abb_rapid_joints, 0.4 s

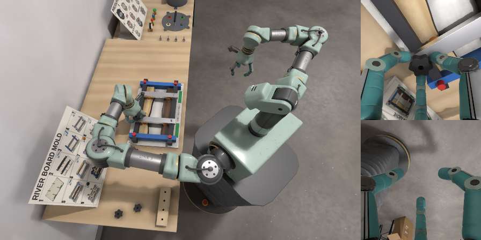R joints 119 76 -108 132 -116 113 -56, 334 -355 170, 0 1 -100, -29 -96 -1, 64, tips 0 -40 147, 35 20 147, -35 20 146. L joints 101 45 -108 97 -110 93 -115, 517 257 100, 0 -2 -100, -74 -68 1, 37, tips 0 27 147, 24 -13 147, -23 -13 147. Torso joints 377. Base. Camera 6 358 1002, 34 -27 -90, -65 -76 -1
T_ROB_R: MoveAbsJ [118.8,76.2,-108.3,131.8,-115.7,113.0,-55.7], vmax, fine, tool0;
T_ROB_R: g_MoveTo 64.0;
T_ROB_R: Set_thumb [0.0,-40.0,146.9];
T_ROB_R: Set_index [34.7,20.0,146.8];
T_ROB_R: Set_middle [-34.7,20.0,146.5];
T_ROB_L: MoveAbsJ [101.4,45.2,-108.1,97.5,-110.4,92.9,-115.0], vmax, fine, tool0;
T_ROB_L: g_MoveTo 37.5;
T_ROB_L: Set_thumb [0.0,26.7,146.8];
T_ROB_L: Set_index [23.5,-13.5,146.9];
T_ROB_L: Set_middle [-22.9,-13.1,146.8];
Set_torso [377.3];
Set_base [0.0,0.0,0.0];

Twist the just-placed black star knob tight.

T_ROB_R: g_MoveTo 63.9;
T_ROB_R: Set_thumb [0.0,-40.8,146.4];
T_ROB_R: Set_index [35.1,20.2,146.5];
T_ROB_R: Set_middle [-35.2,20.4,146.5];
T_ROB_L: MoveAbsJ [101.6,44.5,-108.6,97.1,-111.0,93.8,-113.0], vmax, fine, tool0;
T_ROB_L: g_MoveTo 50.1;
T_ROB_L: Set_thumb [0.0,33.0,146.8];
T_ROB_L: Set_index [28.4,-16.7,146.8];
T_ROB_L: Set_middle [-28.9,-16.8,146.9];
Set_base [0.0,0.1,0.0];
